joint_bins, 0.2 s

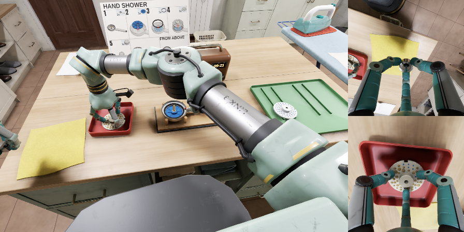R joints 88 -11 -102 48 -113 96 66, 563 105 23, 0 0 -100, -81 59 0, 53, tips 0 -36 146, 30 17 146, -29 17 146. L joints 89 64 -78 112 -130 124 136, 435 353 140, 0 0 -100, -67 74 0, 24, tips 0 20 147, 17 -10 146, -17 -10 146. Torso joints 362. Base. Head -15 50. Camera 101 -17 532, 62 -17 -77, -26 -97 0

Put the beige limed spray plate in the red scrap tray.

130 128 128 129 129 130 127 138 128 128 128 131 130 128 125 129 128 128 128 128 128 128 128 128 16 128 128 128 128 128 128 128 128 128 128 128 128 128 128 128
